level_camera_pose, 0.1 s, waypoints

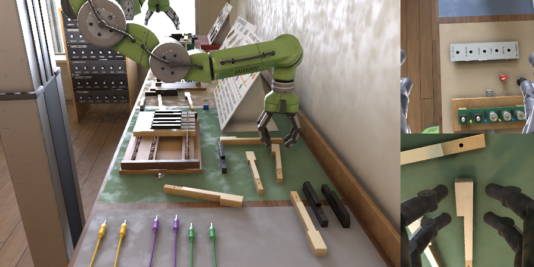R 223 444 919, 0 100 0, 99 0 -14, 38, tips 18 -27 147, 18 27 147, -18 27 147, -18 -27 147. L -178 224 1683, 2 85 53, 100 0 -4, 126, tips 18 74 147, 18 -74 147, -18 -74 147, -18 74 147. Base. Camera 486, 0 42 91, 100 0 0
R556611480500600500599500486038t500500500i500500500m500500500r500500500 L456556671502585553600500496126t500500500i500500500m500500500r500500500 B500500500

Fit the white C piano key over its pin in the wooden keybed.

R554615479500600500599500485038t500500499r500499501 B501500500
